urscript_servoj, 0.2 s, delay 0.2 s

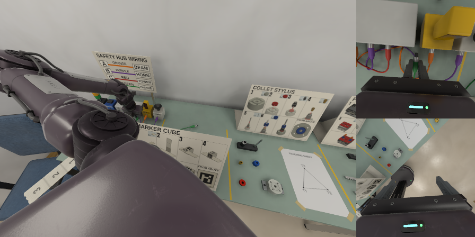R joints -17 146 26 94 -83 52 119, 458 -336 457, 0 0 -100, 0 -100 0, 110. L joints 61 112 -103 99 -38 -1 115, 234 624 56, 15 12 -98, 60 -80 -1, 13. Torso joints 841. Base. Head 49 52. Camera 103 58 685, 41 47 -79, 75 -66 0
servoj([-0.2882, 2.5422, 0.4474, 1.6375, -1.4470, 0.9085, 2.0751]) # right
rq_move(0) # right
servoj([1.0576, 1.9495, -1.8020, 1.7311, -0.6620, -0.0126, 2.0082]) # left
rq_move(224) # left
set_torso([0.841])
set_base([0.000, 0.000, 0.0000])
set_head([0.8506, 0.9019])

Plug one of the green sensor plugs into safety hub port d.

servoj([-0.2861, 2.5407, 0.4469, 1.6394, -1.4475, 0.9079, 2.0749]) # right
servoj([1.0440, 1.9041, -1.8560, 1.6812, -0.5927, -0.0022, 2.0102]) # left
rq_move(254) # left
set_base([0.000, 0.000, -0.0004])
set_head([0.8488, 0.9018])
